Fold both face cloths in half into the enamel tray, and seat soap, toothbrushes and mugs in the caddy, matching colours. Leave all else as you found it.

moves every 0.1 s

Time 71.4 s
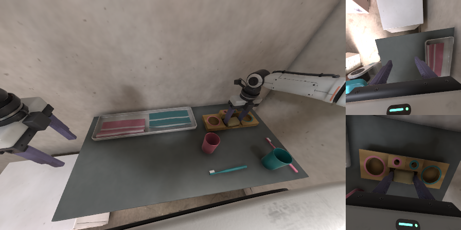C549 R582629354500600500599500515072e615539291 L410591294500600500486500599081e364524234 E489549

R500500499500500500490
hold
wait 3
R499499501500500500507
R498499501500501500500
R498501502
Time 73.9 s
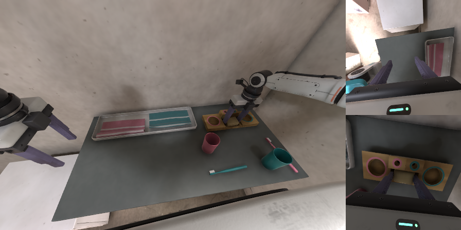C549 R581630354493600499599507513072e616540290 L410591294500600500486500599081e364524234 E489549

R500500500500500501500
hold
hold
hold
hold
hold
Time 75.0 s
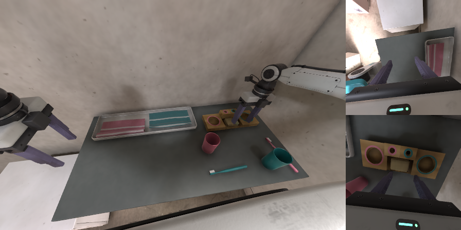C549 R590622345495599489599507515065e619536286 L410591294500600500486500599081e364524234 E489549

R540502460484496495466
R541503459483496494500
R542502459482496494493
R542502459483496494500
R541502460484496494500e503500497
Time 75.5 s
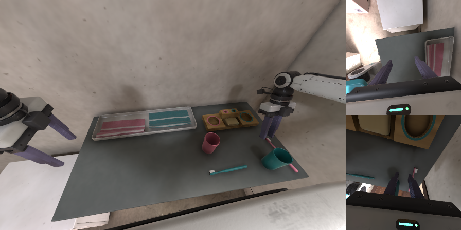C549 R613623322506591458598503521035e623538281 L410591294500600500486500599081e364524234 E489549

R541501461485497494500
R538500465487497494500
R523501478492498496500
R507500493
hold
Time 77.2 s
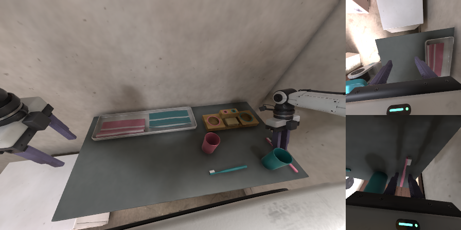C549 R626634310515582445596500527035e622542282 L410591294500600500486500599081e364524234 E489549

hold
hold
hold
hold
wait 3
R498477502504500501500
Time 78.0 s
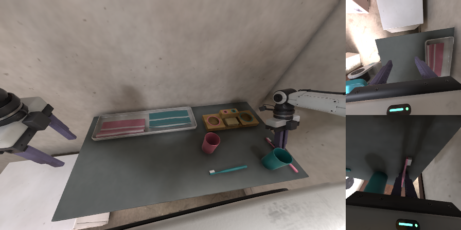C549 R626634310515582445596500527011e622542282 L410591294500600500486500599081e364524234 E489549

R496455505509501503500
R491448510514502504500
R486450515516502504500
R480453521518502505500
R475456526520502506500
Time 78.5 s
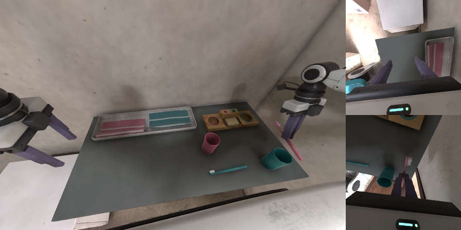C549 R619608317508595470597499524011e631535264 L410591294500600500486500599081e364524234 E489549

R470461530521502506500
R467465534523502506500
R464468537524502506500
R462471538524502506500
R461473539525502506500
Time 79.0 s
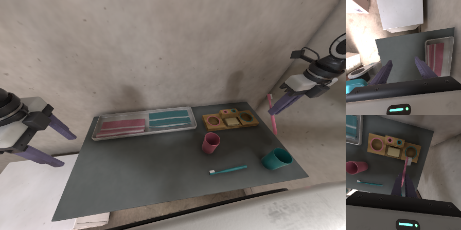C549 R600589336498599514598499520011e632535259 L410591294500600500486500599081e364524234 E489549

R461476540527502506500
R462481541528502506500
R463488540528503505500
R466501537528503505500
R471515531527502505500
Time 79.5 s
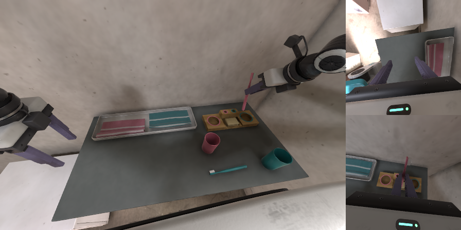C549 R580581359492578562599499514011e632535259 L410591294500600500486500599081e364524234 E489549

R481526520523501504500
R489534511518500503500
R493532506512500502500
R496519502506500501500
R499507500501500500500
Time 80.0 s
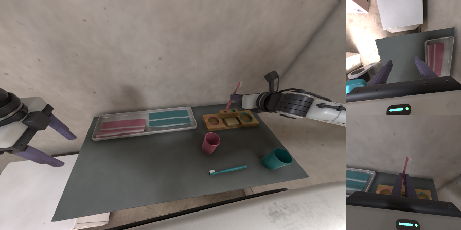C549 R573594365489556582599500513011e632537259 L410591294500600500486500599081e364524234 E489549

hold
hold
R501500500
R501501500
R501508499
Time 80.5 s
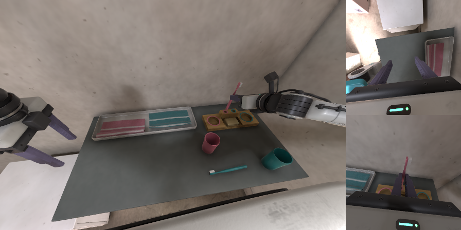C549 R573595365489557582599500513011e632537259 L410591294500600500486500599081e364524234 E489549

R500517499
R499523500
R499525500
R500527500
R500527499
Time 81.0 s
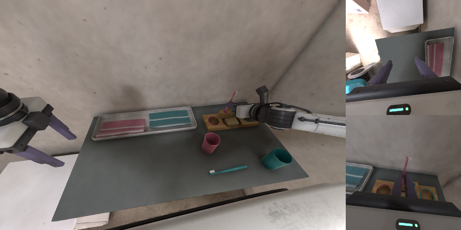C549 R573608365489557582599500513011e631539263 L410591294500600500486500599081e364524234 E489549

R500518500
hold
R500501499
hold
R500501499499500500517
hold
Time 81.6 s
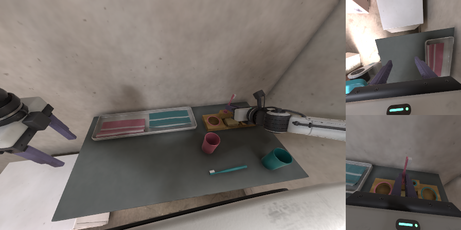C549 R573611365489556582599500513011e631540264 L410591294500600500486500599081e364524234 E489549

R500501500
hold
R500499500
R502492490
R503483478
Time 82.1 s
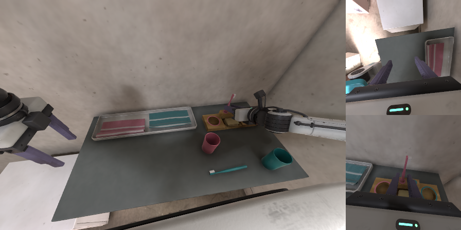C549 R574610363489557581599500513028e631539262 L410591294500600500486500599081e364524234 E489549

R500485470496496499500
R496493468491491498500
R491502468487487497500
R487509468483483495503
R486512469481481493500
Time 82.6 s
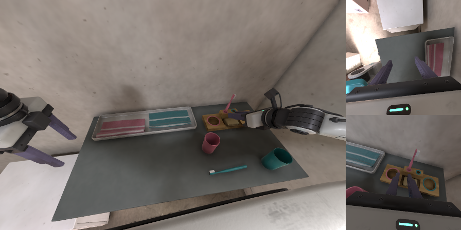C549 R570608345479572566595499531028e634536249 L410591294500600500486500599081e364524234 E489549

R487512469480480492500
R488512469480480490500
R489511470481480488500
R491510471482480487500
R493509472483480486500
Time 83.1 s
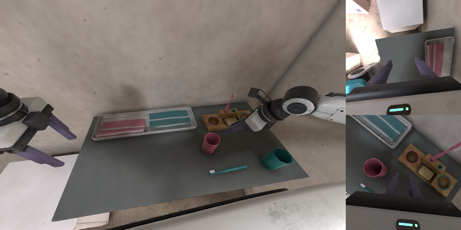C549 R564614328478594526576499565031e632537259 L410591294500600500486500599081e364524234 E489549

R494508473485480484500
R495508474486480483503e485504539
R495508474487480482500e481503541
R496507475489481481500e478503541
R496506475491481481500e474504540
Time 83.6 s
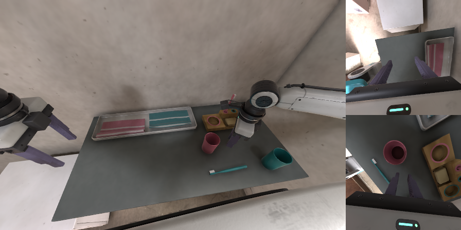C549 R561618313506600497545499589031e623540281 L410591294500600500486500599081e364524234 E489549

R496505476492481480500
R497506477493481479500
R496506477495480479500
R494505476496480479500e450504540
R494505476498481479500e438496540
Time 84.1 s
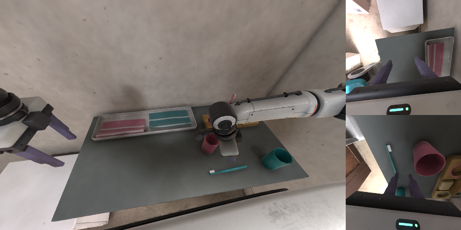C549 R559621300546588497508500600034e600543303 L410591294500600500486500599081e364524234 E489549

R493505476500481479500e425493537
R492505474501481479500e414497530
R494503482501487486500e434501515
R497501493501495495500e473501504
Re495499500
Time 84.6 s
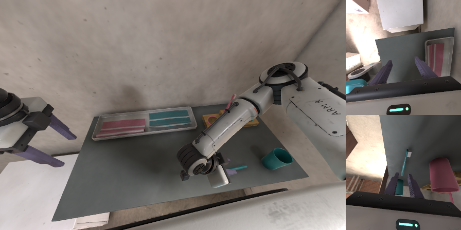C549 R556623290570570514481499598034e567542316 L410591294500600500486500599081e364524234 E489549

R500500500499500501500
R499500500
hold
R500509499e494499501
R500521499500501500500e487503501
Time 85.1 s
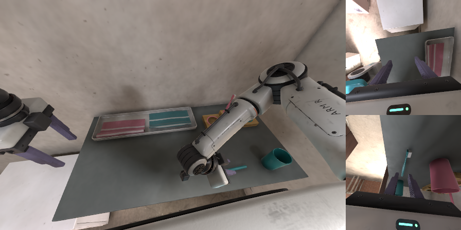C549 R556625290569571514481500598034e565542316 L410591294500600500486500599081e364524234 E489549

R499524500e488509500
R499521500e492511499
R500513500
hold
hold
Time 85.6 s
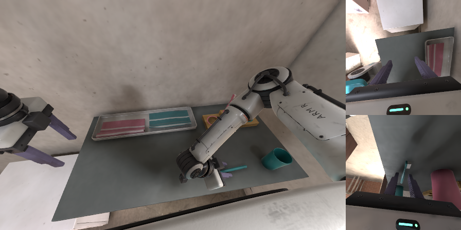C549 R556634290569571513482500598034e562545316 L410591294500600500486500599081e364524234 E489549

R500500500500500500466
hold
hold
hold
hold
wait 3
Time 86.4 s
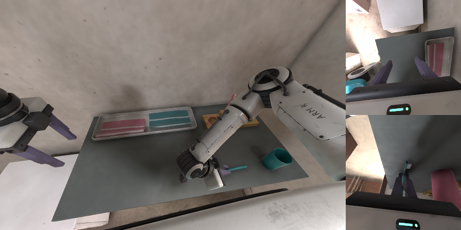C549 R556634290569571513482500598010e562546316 L410591294500600500486500599081e364524234 E489549

R501479505498503507500
R503459511497506515500
R508457519497508520500
R513463528498508522500
R515468536498508522500
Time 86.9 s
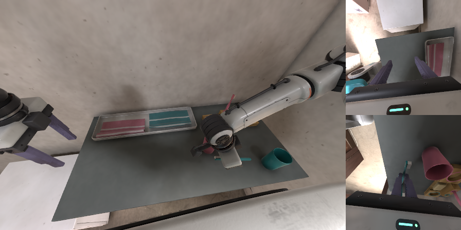C549 R559616298547588504492500600010e595526306 L410591294500600500486500599081e364524234 E489549

R517471540499508521500
R518474542500508521500
R518476543501507520500
R519478545502507520500
R519479546502508520500
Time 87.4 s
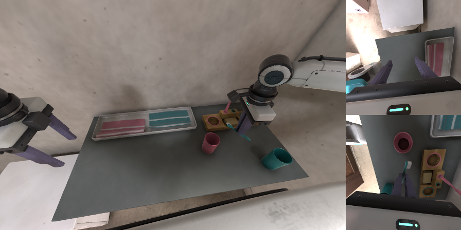C549 R569602322507600499507501600010e624527278 L410591294500600500486500599081e364524234 E489549

R519479546503508520500
R519479546504507520500
R519480547505508521500
R519482549505508522500
R519487549506509523500
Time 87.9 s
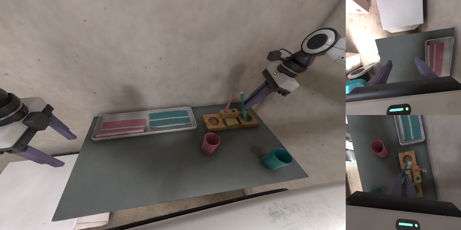C549 R580590348466594507522501598010e627530273 L410591294500600500486500599081e364524234 E489549

R518494547507510524500e497502505
R514507539509510525500
R510517530509510523500
R506515516506507514500
R502506505
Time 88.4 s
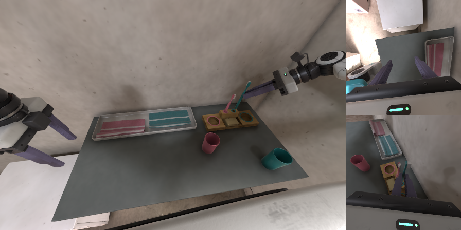C549 R587594367434571526538500593010e626534275 L410591294500600500486500599081e363524234 E489549

R499501500
hold
hold
hold
hold
R499501499
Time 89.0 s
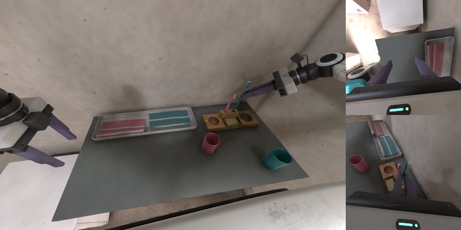C549 R587594367435571527538500592010e626534275 L410591294500600500486500599081e364524234 E489549

hold
hold
hold
R501509500
R501519501499500500500
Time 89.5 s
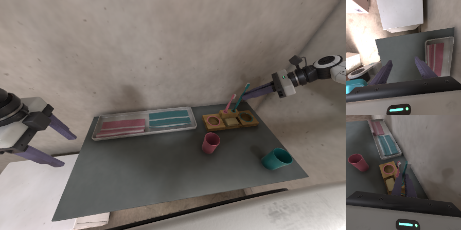C549 R587597367435571526538500593010e626535275 L410591294500600500486500599081e364524234 E489549

R500524501
R500526500
R500527500
R500526500
R500516500
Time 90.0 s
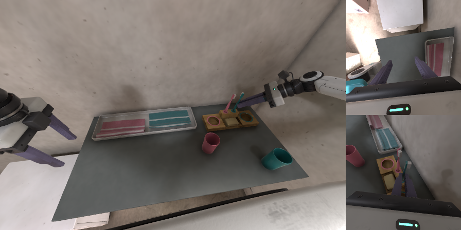C549 R586610367434570526538501593010e624539278 L410591294500600500486500599081e364524234 E489549

hold
hold
hold
R501504500499500499518
hold
hold
